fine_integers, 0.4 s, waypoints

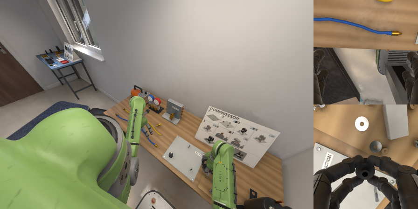R 459 -74 67, 1 0 -100, -89 -46 -1, 5, tips 19 -11 145, 18 10 145, -18 9 145, -18 -11 145. L 359 389 181, 0 0 -100, 0 -100 0, 126, tips 18 74 147, 18 -74 147, -18 -74 147, -18 74 147. Base. Camera 97 52 825, 57 44 -69, 61 -79 0
45913,-7351,6652,-26830,16286,-157,539,1913,-1097,14532,1842,1042,14500,-1842,926,14549,-1842,-1147,14506,35926,38921,18078,-31414,7,30,12610,1842,7402,14657,1842,-7409,14653,-1842,-7409,14653,-1842,7409,14653,0,0,0

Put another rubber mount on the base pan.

40318,-1165,7813,-27134,15905,3,339,1809,-1001,14533,1842,942,14500,-1842,726,14449,-1842,-1050,14505,35949,38904,18083,-31417,7,20,12610,1842,7401,14656,1842,-7409,14653,-1842,-7409,14653,-1842,7409,14653,-6,3,1
